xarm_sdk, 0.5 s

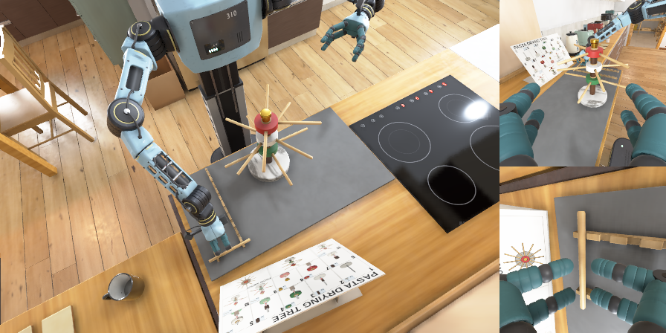R 656 -308 51, 51 0 -86, -86 -1 -51, 16, tips 19 -16 109, 19 16 109, -19 16 109, -19 -16 109. L 321 332 347, 41 -87 -27, -91 -42 -4, 100, tips 19 58 131, 19 -58 131, -19 -58 131, -19 58 131. Base. Camera 886 -229 939, -46 14 -88, 44 89 -9
right.set_servo_cartesian([655.8, -307.8, 51.0, -149.1, 0.0, -89.6])
right.set_gripper_position(122)
right.move_thumb(18.6, -16.5, 109.4)
right.move_index(18.6, 15.8, 108.8)
right.move_middle(-18.6, 15.8, 108.9)
right.move_ring(-18.6, -15.7, 109.0)
left.set_servo_cartesian([320.6, 332.0, 347.2, -172.2, -74.4, -72.7])
left.set_gripper_position(758)
left.move_thumb(18.9, 57.9, 131.1)
left.move_index(18.6, -57.9, 131.3)
left.move_middle(-18.6, -57.9, 131.3)
left.move_ring(-18.6, 57.5, 131.2)
base.move(0.0, 0.0, 0.0)

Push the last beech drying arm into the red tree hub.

right.set_servo_cartesian([666.8, -308.1, 33.7, -148.7, -0.1, -89.4])
right.set_gripper_position(124)
right.move_thumb(18.6, -16.6, 109.4)
right.move_index(18.6, 15.9, 108.9)
right.move_middle(-18.6, 16.0, 109.1)
right.move_ring(-18.6, -16.0, 109.1)
left.set_servo_cartesian([320.4, 332.0, 347.2, -172.1, -74.4, -72.8])
left.set_gripper_position(760)
left.move_thumb(18.8, 58.0, 131.1)
left.move_index(18.6, -58.2, 131.2)
left.move_middle(-18.6, -58.2, 131.2)
left.move_ring(-18.6, 57.8, 131.1)
base.move(-0.1, 0.1, 0.0)
